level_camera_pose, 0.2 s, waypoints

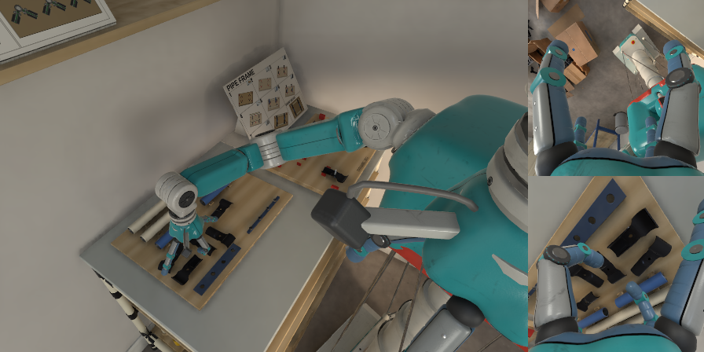R -187 712 462, 0 100 0, -84 0 54, 41, tips 0 -27 111, 96 0 108, 0 27 111, -96 0 108. L 124 224 85, 1 100 0, -64 0 77, 126, tips 0 73 123, 73 0 123, 0 -73 123, -73 0 123. Base. Camera 1616, 0 70 72, 100 0 0
R453678366500600500416500554041t500500500i500500500m500500500r500500500 L531556271501600500436500577126t500500500i500500500m500500500r500500500 B500500500

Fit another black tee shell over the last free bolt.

R454678366500600500416500554041r500500501 L532556272500600500436500577126 B524499509
